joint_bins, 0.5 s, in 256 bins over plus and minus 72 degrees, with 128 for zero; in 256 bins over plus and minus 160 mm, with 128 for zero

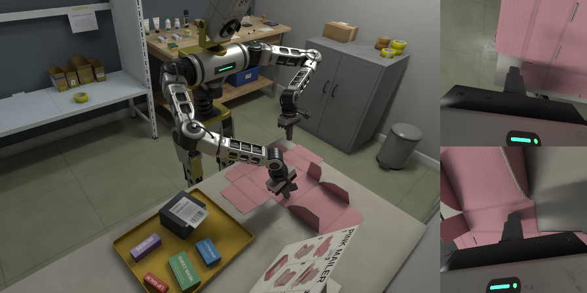R joints 72 24 -89 69 -98 56 -133, 571 -65 883, 22 34 -92, -1 -94 -35, 0. L joints 81 58 -105 129 -121 75 -104, 360 209 909, 21 4 -98, -1 -100 -4, 0. Torso joints 467. Base. Camera 927 -754 1684, -58 53 -62, 65 76 4

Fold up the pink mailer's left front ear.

128 128 128 128 128 128 128 0 124 126 127 124 124 124 128 0 128 128 128 128
